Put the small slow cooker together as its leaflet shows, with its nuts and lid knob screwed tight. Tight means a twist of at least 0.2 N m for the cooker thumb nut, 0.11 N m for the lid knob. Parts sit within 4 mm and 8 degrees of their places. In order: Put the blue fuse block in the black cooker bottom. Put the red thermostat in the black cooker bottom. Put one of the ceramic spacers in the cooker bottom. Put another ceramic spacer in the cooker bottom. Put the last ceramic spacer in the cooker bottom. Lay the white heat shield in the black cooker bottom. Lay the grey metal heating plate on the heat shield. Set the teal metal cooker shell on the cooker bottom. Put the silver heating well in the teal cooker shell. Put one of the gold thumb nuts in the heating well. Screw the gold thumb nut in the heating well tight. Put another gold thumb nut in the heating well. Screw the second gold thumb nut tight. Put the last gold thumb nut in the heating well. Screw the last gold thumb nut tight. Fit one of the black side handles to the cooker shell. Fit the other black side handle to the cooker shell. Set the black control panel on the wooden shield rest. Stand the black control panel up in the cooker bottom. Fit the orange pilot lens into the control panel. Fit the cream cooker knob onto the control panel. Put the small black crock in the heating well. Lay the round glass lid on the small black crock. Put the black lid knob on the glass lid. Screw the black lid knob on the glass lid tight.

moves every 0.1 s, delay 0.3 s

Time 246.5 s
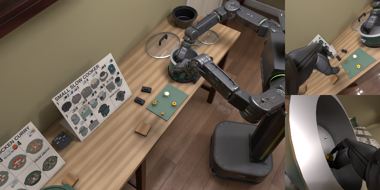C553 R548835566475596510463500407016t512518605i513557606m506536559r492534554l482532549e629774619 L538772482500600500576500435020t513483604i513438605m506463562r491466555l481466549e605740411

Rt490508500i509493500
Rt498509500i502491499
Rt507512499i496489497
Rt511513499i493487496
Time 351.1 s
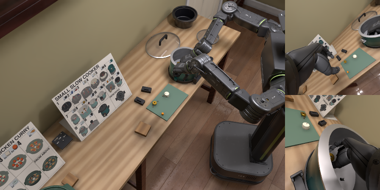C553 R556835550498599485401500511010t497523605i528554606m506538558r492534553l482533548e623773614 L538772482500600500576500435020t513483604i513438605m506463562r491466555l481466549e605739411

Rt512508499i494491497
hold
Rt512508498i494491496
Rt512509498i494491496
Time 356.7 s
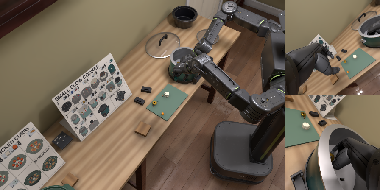C553 R556835550498599485401500511018t508518605i518559606m506538558r492534553l482533548e624773614 L538772482500600500576500435020t513483604i513438605m506463562r491466555l481466549e605739411

Rt507512499i496489497
Rt510513499i492487496
Rt512508499i494490497
Ri494491497
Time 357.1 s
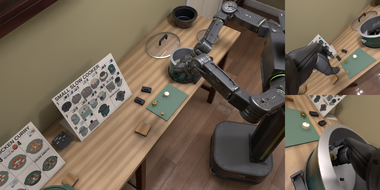C553 R556835550498599485401500511004t499528605i527550605m506538558r492534553l482533548e623773614 L538772482500600500576500435020t513483604i513438605m506463562r491466555l481466549e605739411

Rt512508498i494491496
Rt512509498i493491496
Rt512510497
Rt513511497i494490496
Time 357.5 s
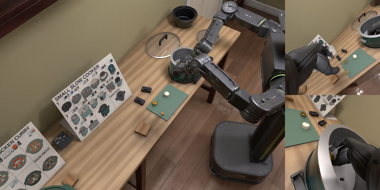C553 R556835550498599485401500511006t501526605i524551605m506538558r492534553l482533548e623773614 L538772482500600500576500435020t513483604i513438605m506463562r491466555l481466549e605739411

Rt512513496i494489496
Rt511514496
Rt510515496
Rt504500499i498501500
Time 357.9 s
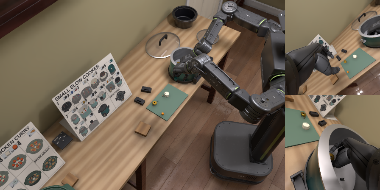C553 R556835550498599484401499511011t507522605i517554605m506538558r492534553l482533548e624773614 L538772482500600500576500435020t513483604i513438605m506463562r491466555l481466549e605739411

Rt503497499i499504500
Rt501496499i499505500
R501500500t497498500i503503500
Rt490500500i509500500
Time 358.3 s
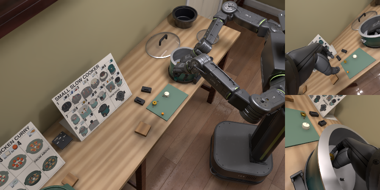C553 R556835550498599484401499511014t513520605i513557605m506538558r492534553l482533548e624773614 L538772482500600500576500435020t513483604i513438605m506463562r491466555l481466549e605739411

Rt485505500i514495500
Rt486508500i513493500
Rt493509500i506492499
Rt503511500i498490498
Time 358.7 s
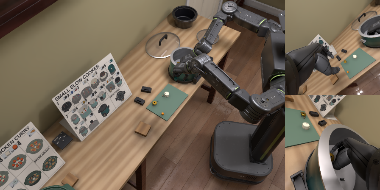C553 R556836550498599485401500511016t505519605i521558606m506538558r492534553l482533548e623773614 L538772482500600500576500435020t513483604i513438605m506463562r491466555l481466549e605739411

Rt510513499i493487497
Rt512509499i493490497
Rt512508499
Ri494491496
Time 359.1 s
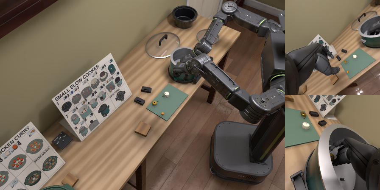C553 R556836550498599485401500511003t499528605i526550605m506538558r492534553l482533548e623773614 L538772482500600500576500435020t513483604i513438605m506463562r491466555l481466549e605739411

Rt512509498i494491496
Rt512510498i493491496
Rt513511497
Rt513512496i494490496
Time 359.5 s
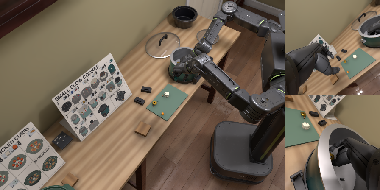C553 R556836550498599484401500511006t501526605i523551605m506538558r492534553l482533548e623773614 L538772482500600500576500435020t513483604i513438605m506463562r491466555l481466549e605739411

Rt512513496i495489496
Rt511514496
Rt505501500i496501500
Rt503499499i498503500
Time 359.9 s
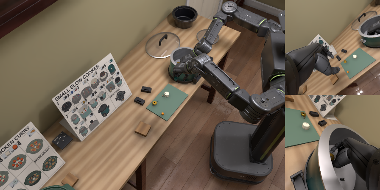C553 R555836549498599484401499511011t508522605i516555605m506538558r492534553l482533548e623773614 L538772482500600500576500435020t513483604i513438605m506463562r491466555l481466549e605739411

Rt502496499i499505500
Rt499497500i501504500
Rt493499500i507501500
Rt486503500i512497500
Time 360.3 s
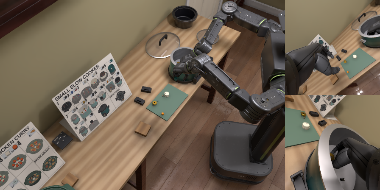C553 R556836550498599484401500511015t513520605i512558605m506538558r492534553l482533548e623773614 L538772482500600500576500435020t513483604i513438605m506463562r491466555l481466549e605739411

Rt485507500i514493500
Rt490508500i509492500
Rt500510500i501491499
Rt508513499i494488497
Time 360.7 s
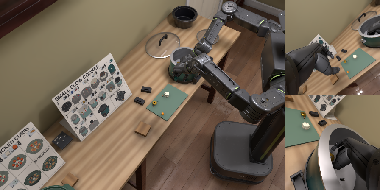C553 R556836550498599485401500511014t501521605i524557606m506538558r492534553l482533548e623773614 L538772482500600500576500435020t513483604i513438605m506463562r491466555l481466549e605739411

Rt511513499i492487496
Rt512508500i494491497
Rt512508499
Ri495491496
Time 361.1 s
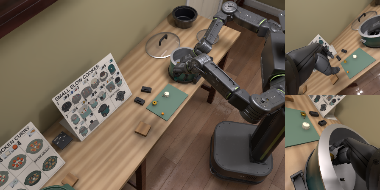C553 R556836550498599485401500511003t499528605i525550605m506538558r492534553l482533548e623773614 L538772482500600500576500435020t513483604i513438605m506463562r491466555l481466549e605739411

Rt512509498i494491496
Rt512510497i493491496
Rt513511496i493490496
Rt512513496i494489496
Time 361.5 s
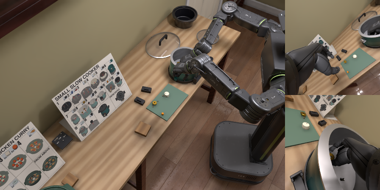C553 R556836550498599485401500511007t502525605i523552605m506538558r492534553l482533548e623773614 L538772482500600500576500435020t513483604i513438605m506463562r491466555l481466549e605739411

Rt511514496
Rt509515496
Rt504500499i498502500
Rt503497499i499505500
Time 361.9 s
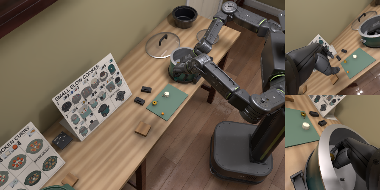C553 R555836549498599484401499511012t510522605i514555605m506538558r492534553l482533548e623773614 L538772482500600500576500435020t513483604i513438605m506463562r491466555l481466549e605739411

Rt501497500i499505500
Rt495498500i504503500
Rt488501500i510499500
Rt484506500i514495500
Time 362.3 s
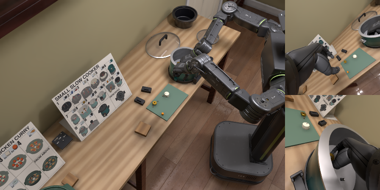C553 R556836550498599484401500511016t514519605i512559605m506538558r492534553l482533548e623773614 L538772482500600500576500435020t513483604i513438605m506463562r491466555l481466549e605739411

Rt487507500i512493500
Rt496509499i505492499
Rt506512499i497489498
Rt511514499i493487496
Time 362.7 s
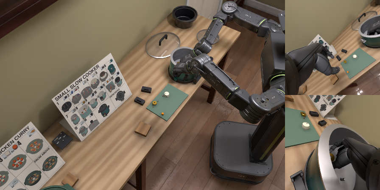C553 R556836550498599485401500511012t498522605i526556606m506538558r492534553l482533548e623773614 L538772482500600500576500435020t513483604i513438605m506463562r491466555l481466549e605739411

Rt512508500i493490497
hold
Rt512508499
Rt512509498i494491496
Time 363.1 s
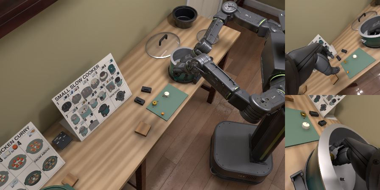C553 R556836550498599485401500511004t500528605i525550605m506538558r492534553l482533548e623773614 L538772482500600500576500435020t513483604i513438605m506463562r491466555l481466549e605739411

Rt513510497i494491496
Rt513511497i493490496
Rt513512496i494489496
Ri495489496
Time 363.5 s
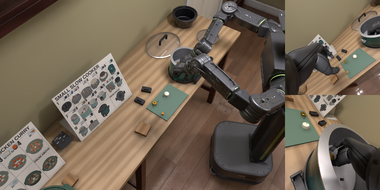C553 R556836550498599484401500511008t503525605i522553605m506538558r492534553l482533548e623773614 L538772482500600500576500435020t513483604i513438605m506463562r491466555l481466549e605739411

Rt510515496
Rt505501500i497501500
Rt503498499i498504500
Rt502496499i498505500
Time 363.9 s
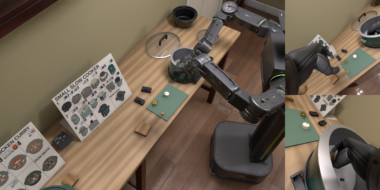C553 R555836550498599484401499511012t511522605i514555605m506538558r492534553l482533548e623773614 L538772482500600500576500435020t513483604i513438605m506463562r491466555l481466549e605739411

Rt498497500i502503500
Rt491499500i508501500
Rt486504500i514496500
Rt486508500i514493500
